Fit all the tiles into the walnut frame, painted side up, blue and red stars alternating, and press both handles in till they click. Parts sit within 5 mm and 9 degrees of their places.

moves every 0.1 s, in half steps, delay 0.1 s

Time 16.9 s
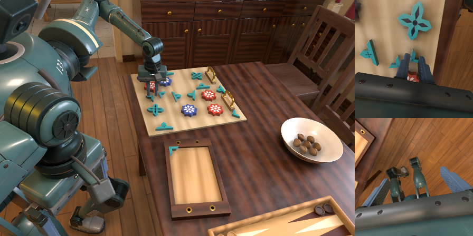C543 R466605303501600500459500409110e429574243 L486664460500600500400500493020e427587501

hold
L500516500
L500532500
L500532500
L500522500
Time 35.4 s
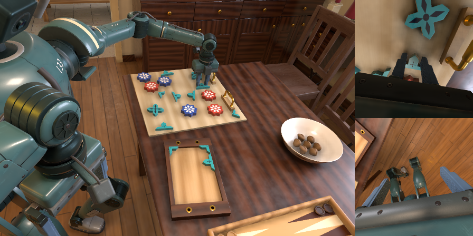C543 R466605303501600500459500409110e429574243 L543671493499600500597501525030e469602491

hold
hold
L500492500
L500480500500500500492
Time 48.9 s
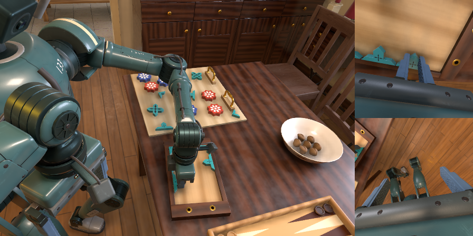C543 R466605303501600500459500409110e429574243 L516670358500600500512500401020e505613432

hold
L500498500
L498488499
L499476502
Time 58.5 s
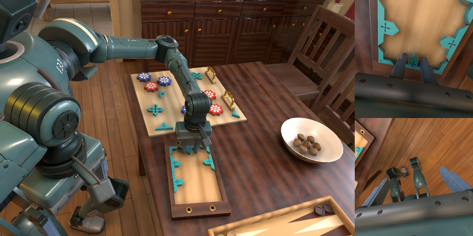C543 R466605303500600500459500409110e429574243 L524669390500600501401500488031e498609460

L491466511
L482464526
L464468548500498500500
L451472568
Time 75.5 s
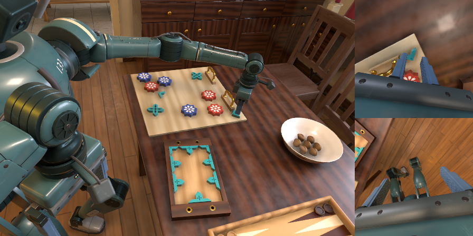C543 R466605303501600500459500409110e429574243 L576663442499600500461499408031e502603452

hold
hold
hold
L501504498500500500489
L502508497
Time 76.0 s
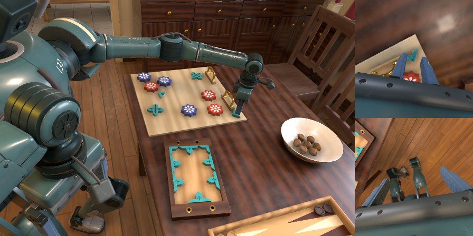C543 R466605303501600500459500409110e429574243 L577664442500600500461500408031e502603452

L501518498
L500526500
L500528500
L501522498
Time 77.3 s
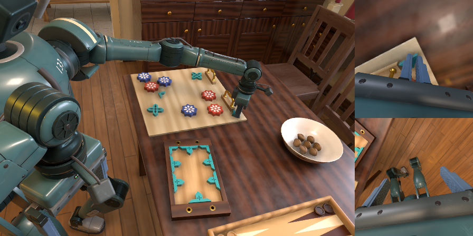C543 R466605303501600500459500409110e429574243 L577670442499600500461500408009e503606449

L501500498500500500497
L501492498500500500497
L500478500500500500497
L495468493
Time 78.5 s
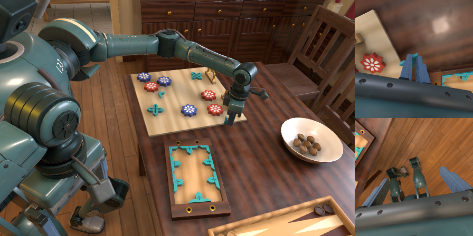C543 R466605303500600500459500409110e429574243 L561659415500600501474501403009e499603458

L438500392499484502500
L438500392499484502500
L438502392499484502500e516504457
L439502393500484500500
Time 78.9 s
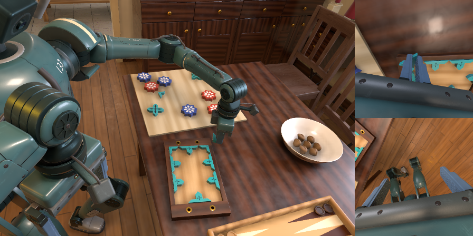C543 R466605303500600500459500409110e429574243 L547659392500600501486501401009e501605453

L438500395500484500500
L437502393499484502500
L438500395499484502500
L440500396500484500500e511504425
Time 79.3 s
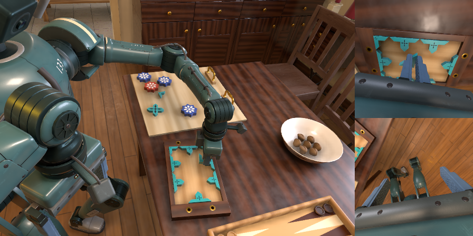C543 R466605303500600500459500409110e429574243 L534659369500600501498501400009e505607441

L440500396500486500500e508500419
L447504406500488500500e503502426
L456514424497488500500
R500500500 L468520444497490500500
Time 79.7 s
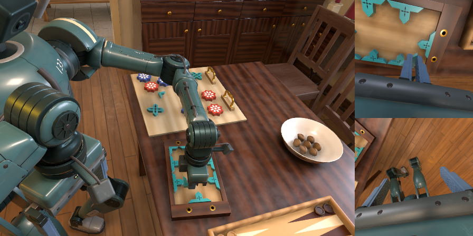C543 R466605303500600500459500409110e429574243 L522660348500600501508501400009e507608423

L479522465
L489518481500498500500
L495514491
hold
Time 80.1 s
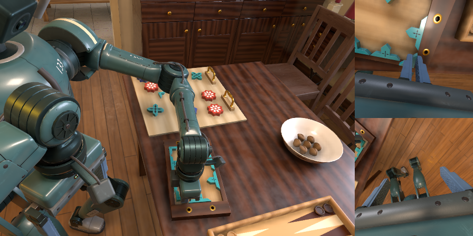C543 R466605303501600500459500409110e429574243 L518664341500600500512500401009e506610416

L500502500
hold
hold
L502504501
L502508501
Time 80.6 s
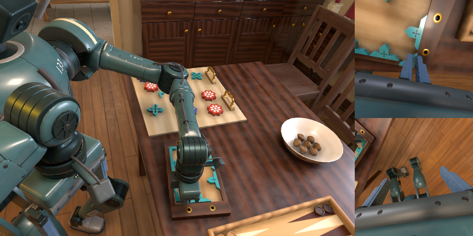C543 R466605303501600500459500409110e429574243 L517665341500600500512500401009e506611416

L500514500
L500516500
L500514500
L498508499
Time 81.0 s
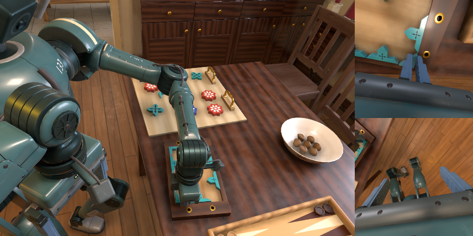C543 R466605303501600500459500409110e429574243 L518668341500600500512500401009e505612416

L497504500
hold
hold
hold
L500500500500500500511
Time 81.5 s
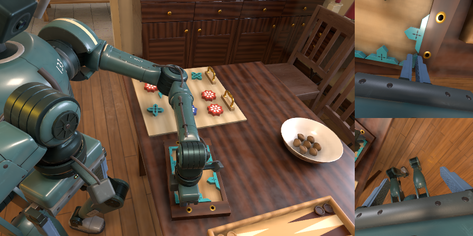C543 R466605303501600500459500409110e429574243 L517669341500600500512500401009e505613416

hold
hold
hold
L500494500
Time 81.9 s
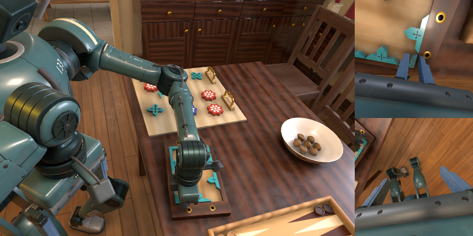C543 R466605303501600500459500409110e429574243 L517669341500600500512500401020e505613416

L500482500
L499470507
L497464520
L492466542
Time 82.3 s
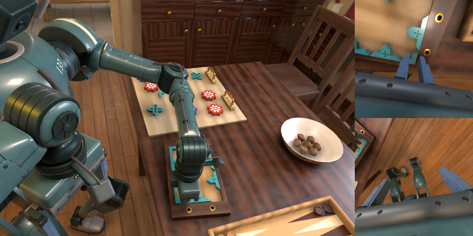C543 R466605303501600500459500409110e429574243 L517664343500600500512500401020e506611416

L485474567500502500500
L482484590e499490591
L478494608502502501500
L475500618502502501500
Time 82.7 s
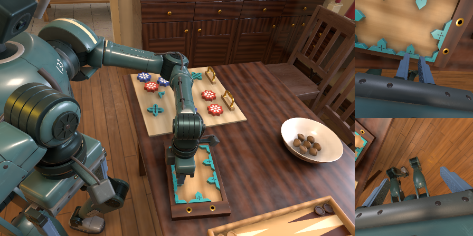C543 R466605303500600500459500409110e429574243 L514659358500600500511500401020e506609430

L474502620502504501500
L474500620
L474500620502502501500
L475502621
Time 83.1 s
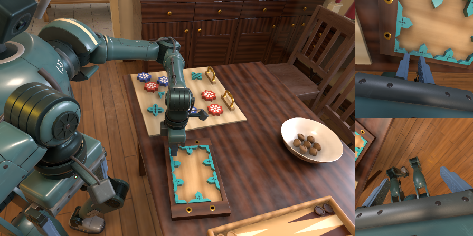C543 R466605303500600500459500409110e429574243 L509659384500600500509500400020e500609455

L475502621502502501500e426476610
L475502621502504501500
L474500620
L474500620500502500500
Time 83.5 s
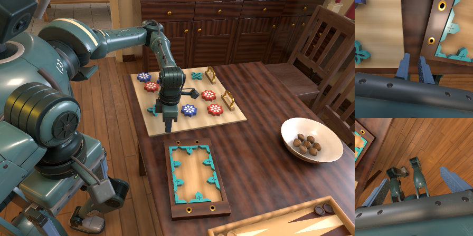C543 R466605303500600500459500409110e429574243 L503659410500600500507500400020e484604479

L475500618500502500500
L477504612
L480512596502502501500
L484520574
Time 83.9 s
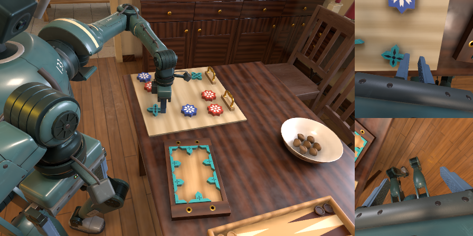C543 R466605303500600500459500409110e429574243 L498660435500600500506500400020e459597496

L491520549500502500500
L496516527
hold
L499502502
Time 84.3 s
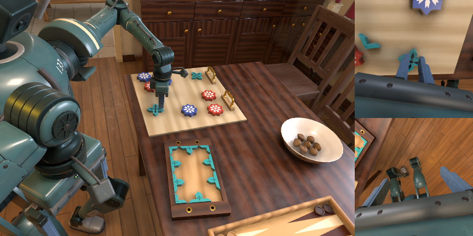C543 R466605303500600500459500409110e429574243 L496664444500600500504500400020e448593499

hold
hold
L500502500500500500510
L502508501
L502518501
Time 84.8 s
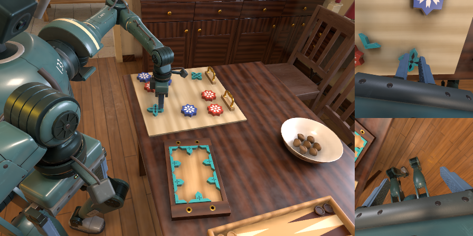C543 R466605303501600500459500409110e429574243 L496664444500600500504500400026e448593499

L500528500
L500530500
L499528502
L500516500500498500500
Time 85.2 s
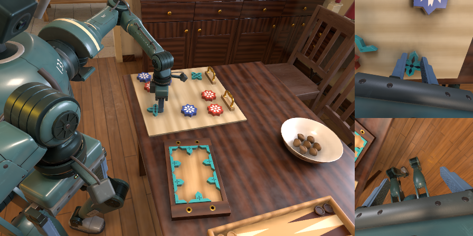C543 R466605303501600500459500409110e429574243 L496669444500600500504500400030e449593499

L500506500
hold
hold
L500500500500500500484
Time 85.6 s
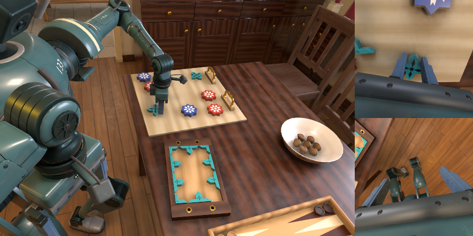C543 R466605303501600500459500409110e429574243 L496671444500600500505500400030e450594499

hold
hold
hold
L500498500
L500486500500500500492
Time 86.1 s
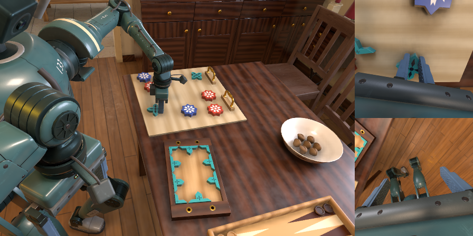C543 R466605303501600500459500409110e429574243 L496671444500600500505500400020e450594499

L500472497
L506466487
L514464470
L524466445
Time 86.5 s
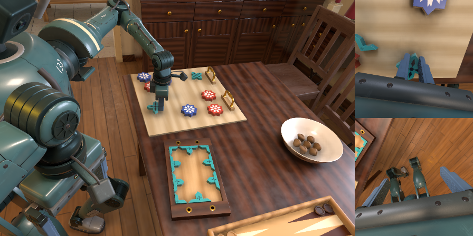C543 R466605303501600500459500409110e429574243 L497666443500600500505500400020e449593499

L533470424500498500500
L543480404e605534451
L550492392500496500500e618534433
L552500386e615532420
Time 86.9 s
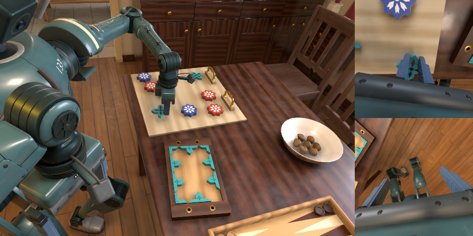C543 R466604303501600500459500409110e429574243 L503660428500600500506500400020e466600493

L551502385500498500500e604528411
L550500386500498500500
L551498385498496499500
L551498385
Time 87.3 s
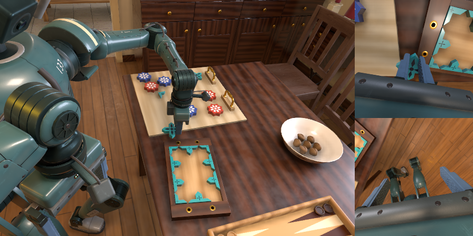C543 R466605303501600500459500409110e429574243 L515660403499600501508501400020e489606473

L551500385498498499500
L550502389
L548504392498498499500
L542510408e525498407
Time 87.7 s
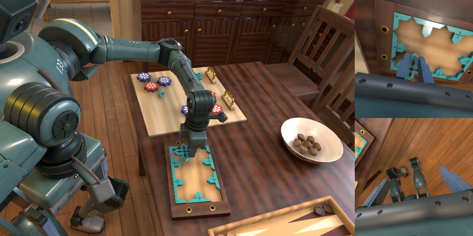C543 R466605303501600500459500409110e429574243 L525660378499600501510501401020e502609449

L533518427498498499500
L523520452
L514520473
L509516489
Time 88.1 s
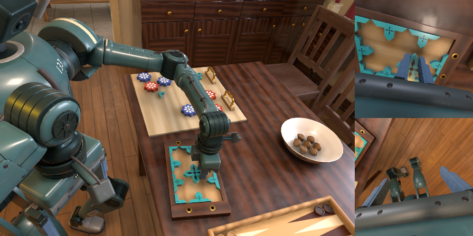C543 R466605303501600500459500409110e429574243 L532663362499600500512501401020e506609432

L504512495
hold
hold
hold
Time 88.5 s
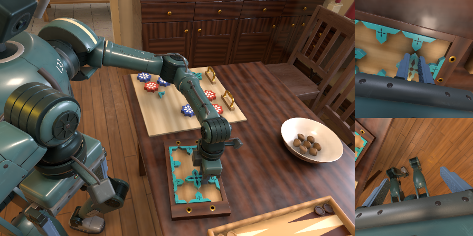C543 R466605303500600500459500409110e429574243 L533666360500600500512500401020e506610430

L500504500
L500508500
L500514500503500500500
L500516500
L500514500500500500500
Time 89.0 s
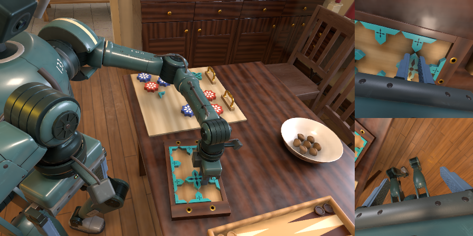C543 R466605303500600500459500409110e429574243 L533667360500600501512501401020e506611430

L499510502
L499504502
hold
hold
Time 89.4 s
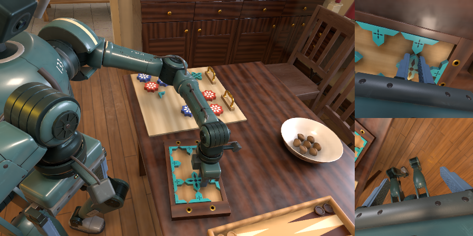C543 R466605303501600500459500409110e429574243 L533670360500600500512501401020e506612430

L500500500500500500514
L500500500500500500511
hold
hold
L500494500
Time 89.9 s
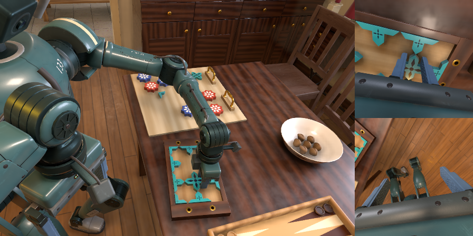C543 R466605303501600500459500409110e429574243 L533670360500600500512501401031e506612430

L500482500
L497470508
L493464522500498500500
L485464547500496500500
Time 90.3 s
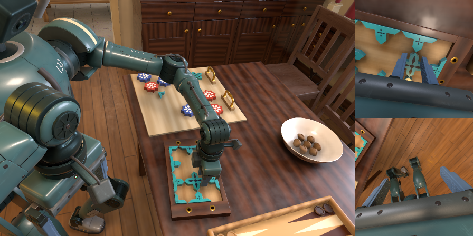C543 R466605303500600500459500409110e429574243 L533666361500600501512501401031e506611431

L476468575500494500500
L469478600500492500500e477486602
L462490618499492502500e462488618
L459498628500492503500e447490624
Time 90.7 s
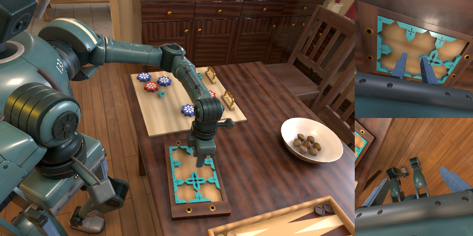C543 R466605303500600500459500409110e429574243 L528660376500600500516500401031e503608447

L458502633502492501500
L457502632502492501500
L455502633502490501500
L458500633502490501500
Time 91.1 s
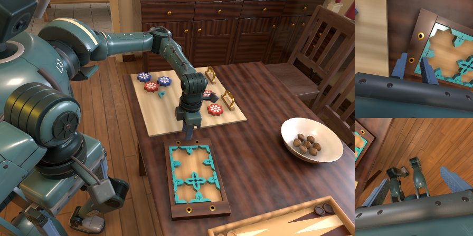C543 R466605303500600500459500409110e429574243 L520659404500600500522500402031e490606473

L458500633500492503500
L457500632499492502500
L457500632500490500500
L458500633502490501500
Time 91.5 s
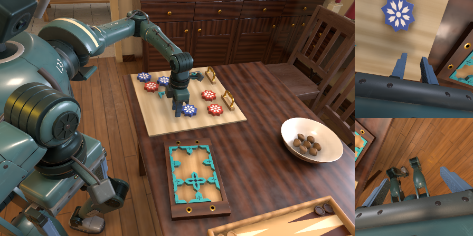C543 R466605303500600500459500409110e429574243 L510659432500600500528500404031e466599493

L457500632502492501500
L461506623500492500500e391462521
L467512606500492500500e413474510
L475518583
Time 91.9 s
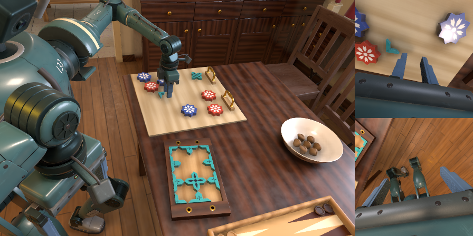C543 R466605303500600500459500409110e429574243 L502660460500600500535500406031e440589501

L482520555502496501500
L489516530
L496508512
hold
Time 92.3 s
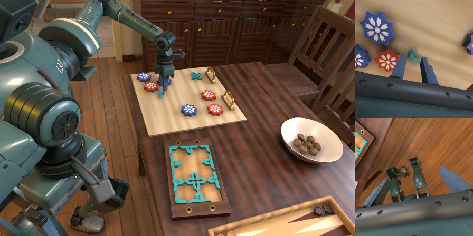C543 R466605303501600500459500409110e429574243 L497663473499600500538500407031e431586501

hold
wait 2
L500504500500500500489
L500508500
L500518500
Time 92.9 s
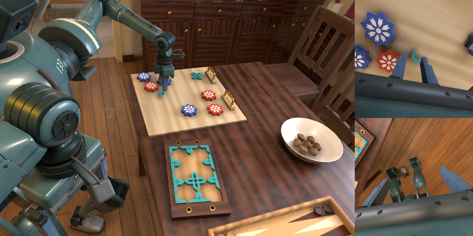C543 R466605303501600500459500409110e429574243 L497664473499600500538500407029e431586501

L500526500
L502526501
L500522500
hold
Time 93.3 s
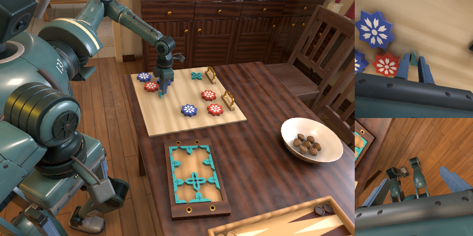C543 R466605303501600500459500409110e429574243 L497668473499600500538500407020e433587501

L500504500
hold
hold
L500500500500500500487
hold
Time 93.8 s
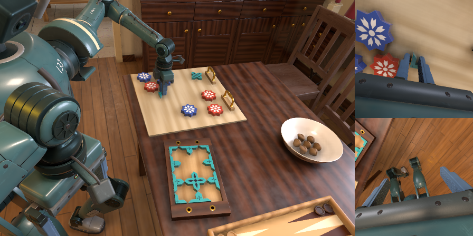C543 R466605303501600500459500409110e429574243 L497670473499600500538500407020e434587501

hold
hold
L500498500
L500486500500500500497
L502472497500502500497
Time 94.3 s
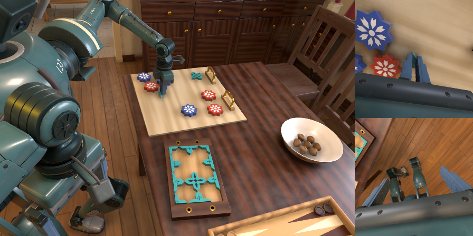C543 R466605303501600500459500409110e429574243 L497670473499600500538500407009e434587501

L504466485500512500497
L511464467500524500497
L520466442500542500500
L529470418500560500500
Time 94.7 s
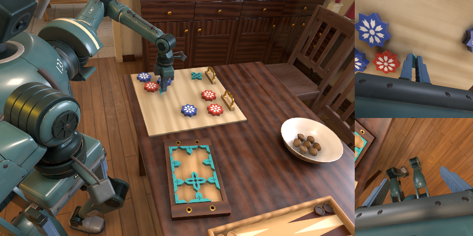C543 R466605303501600500459500409110e429574243 L499663470499600500529500404009e434587501

L537482399500578500500
L541494384500588500500
L543500378500592500500
L543500378500592500500
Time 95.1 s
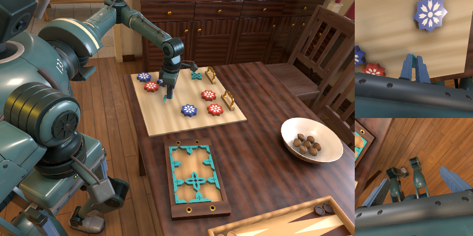C543 R466605303501600500459500409110e429574243 L506659449499600500475500403009e451593499

L543500378500592500500e614538443
L542500377500592500500e612528430
L543500378500592500500
L543502378500594500500
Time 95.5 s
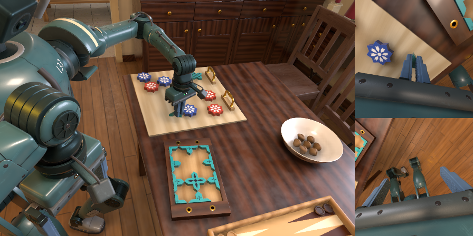C543 R466605303501600500459500409110e429574243 L515659423500600501419500441009e476602486

L543500378498592499500
L542500377498592499500
L542500377498592499500
L543500378500592500500e558500385
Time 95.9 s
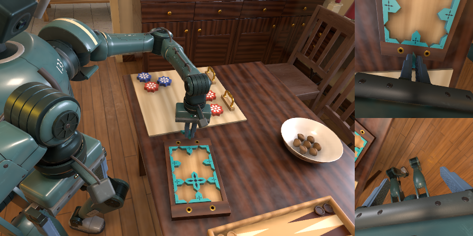C543 R466605303501600500459500409110e429574243 L524659396500600501400499507009e495607465

L543500378500594500500e548492382
L543498378498594499500e536490381
L542500383498590499500e525492379
L540504389498586499500e513494380
